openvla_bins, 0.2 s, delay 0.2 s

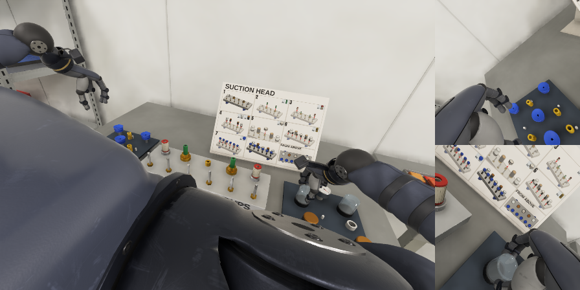R 278 147 614, -8 83 56, 15 -54 83, 39, tips 15 20 125, 24 74 126, 6 74 125, -9 40 66, -21 39 59. L -417 -145 668, -8 83 55, -32 50 -80, 52, tips 15 -13 124, 24 -80 125, 6 -80 125, -10 -40 66, -21 -39 60. Base. Camera 489, 8 -83 -55

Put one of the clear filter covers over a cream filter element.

129 120 123 128 128 128 57 129 140 125 127 122 127 128 123 127 128 128 126 128 129 126 128 128 128 128 128 128 137 128 128 128 128 128 128 128 128 128 128 128 128 128 128 128 128 128 128
